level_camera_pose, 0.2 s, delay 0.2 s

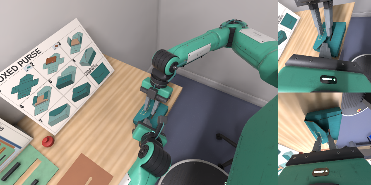R 8 582 315, -27 88 -39, 84 3 -54, 24. L -6 595 265, -9 60 79, 83 49 -28, 0. Base. Camera 645, -5 82 57, 100 6 0
R502645329473588461584503446024 L498649316491560579583549472000 B500500500

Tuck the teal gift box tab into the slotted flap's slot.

R502646329474588461584501446023 L498648316491560580583549473001
